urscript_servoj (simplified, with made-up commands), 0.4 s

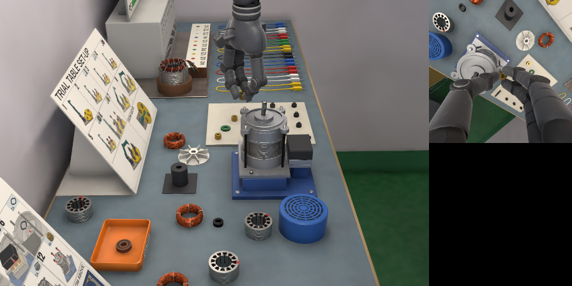R joints 126 36 -122 112 -72 21 -165, 722 -213 212, 3 -2 -100, 82 -56 4, 3, tips 0 -13 176, 15 13 178, -15 12 178. Torso joints 662. Base. Camera 383 783 727, 33 -78 -53, -93 -37 -3
servoj([2.2057, 0.6348, -2.1356, 1.9561, -1.2502, 0.3629, -2.8729])
rq_move(250)
set_thumb([0.000, -0.013, 0.176])
set_index([0.015, 0.013, 0.178])
set_middle([-0.015, 0.012, 0.178])
set_torso([0.662])
set_base([0.000, 0.000, 0.0000])

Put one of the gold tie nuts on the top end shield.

servoj([2.1906, 0.6347, -2.1359, 1.9591, -1.2413, 0.3545, -2.8741])
rq_move(255)
set_thumb([0.000, -0.008, 0.175])
set_index([0.015, 0.008, 0.176])
set_middle([-0.015, 0.010, 0.177])
set_base([0.000, 0.000, 0.0004])
